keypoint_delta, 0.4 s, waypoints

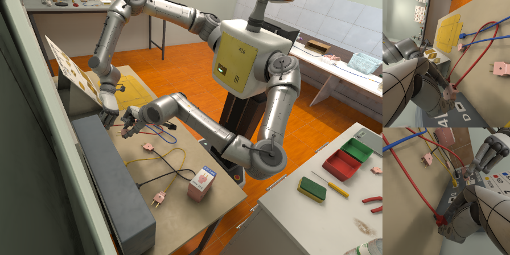R -295 622 627, -38 83 -41, 62 -10 -77, 6, tips 16 34 134, 17 65 135, 7 48 68, -11 46 60. L -174 556 545, -55 81 -20, 34 0 -94, 14, tips 15 -31 134, 17 -73 135, 7 -49 68, -11 -46 60. Base. Camera 686, 10 67 73, 99 -14 0

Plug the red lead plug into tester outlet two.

R500500499505499496497500506t503539481i509457474m500500500r500500500 L557482440504502500509502473t505460482i508542479m500500500r500500500 B500500500
